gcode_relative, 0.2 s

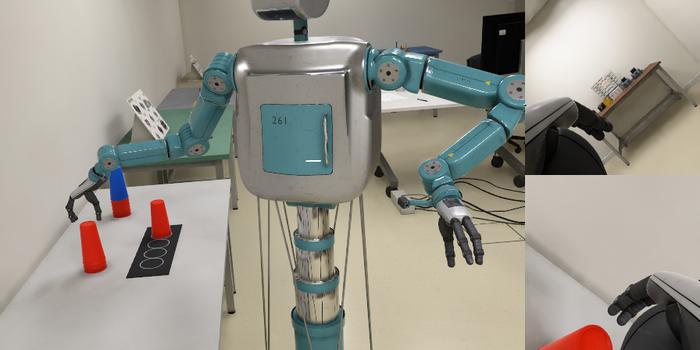R 140 -739 188, 0 1 -100, 26 -96 0, 70, tips 15 4 125, 21 91 126, 4 88 125. L 401 435 293, 45 21 -87, -78 -37 -50, 96, tips 15 12 123, 21 -106 124, 4 -106 125. Base. Camera 1471 456 826, -88 -37 -30, -36 93 -7

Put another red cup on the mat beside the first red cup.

T1 G91 G1 X0.3 Y-0.9 Z-22.7 A0.0 B0.0 C0.0 S63.3
T1 M100 (thumb) 0.0 1.0 0.0
T1 M100 (index) 0.0 -1.6 0.0
T1 M100 (middle) 0.0 -2.5 0.0
